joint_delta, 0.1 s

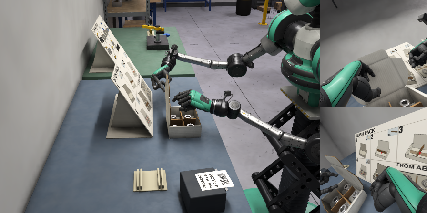R joints 41 24 -5 68 79 -76 1, 599 -187 106, -20 78 -59, 97 25 0, 0, tips 21 44 80, 18 47 124, 6 44 74, -10 40 66, -22 39 60. L joints 11 14 -35 108 -48 -23 72, 552 -9 121, 76 -38 -52, -56 1 -83, 21, tips 15 -22 124, 15 -72 126, 6 -43 74, -10 -40 66, -21 -39 60. Torso joints 287. Base. Camera 712 1135 717, -6 -88 -47, -100 8 -1

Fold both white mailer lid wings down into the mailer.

R510491497477501505489500t500500500i500501501m500500501r500500501l500500501 L467449537473382560583501t500500500i500500500m500500500r500500500l500500500 B500500500
